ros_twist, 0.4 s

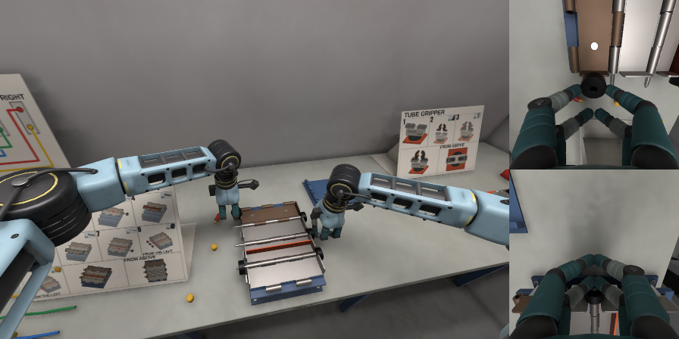R 404 -274 63, 0 -1 -100, -100 0 0, 0, tips 19 -5 130, 19 6 131, -19 6 131, -19 -5 131. L 498 7 101, 0 3 -100, -100 0 0, 29, tips 18 22 131, 19 -24 132, -19 -8 127, -19 9 127. Base. Camera 137 -15 590, 74 -12 -66, -16 -99 0

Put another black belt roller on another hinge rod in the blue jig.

right_twist: {linear: {x: 0.001, y: 0.004, z: -0.001}, angular: {x: 0.00, y: 0.00, z: 0.00}}
right_gripper: {position: 0.000}
right_thumb: {thumb_x: 0.000, thumb_y: 0.000, thumb_z: 0.000}
right_index: {index_x: 0.000, index_y: 0.000, index_z: 0.000}
right_middle: {middle_x: 0.000, middle_y: 0.000, middle_z: 0.000}
right_ring: {ring_x: 0.000, ring_y: 0.000, ring_z: 0.000}
left_twist: {linear: {x: 0.001, y: -0.007, z: -0.025}, angular: {x: 0.47, y: 0.00, z: 0.00}}
left_gripper: {position: 0.015}
left_thumb: {thumb_x: 0.000, thumb_y: 0.000, thumb_z: 0.000}
left_index: {index_x: 0.000, index_y: 0.000, index_z: 0.000}
left_middle: {middle_x: 0.000, middle_y: 0.000, middle_z: 0.000}
left_ring: {ring_x: 0.000, ring_y: 0.000, ring_z: 0.000}
cmd_vel: {linear: {x: 0.000, y: 0.000}, angular: {z: 0.000}}
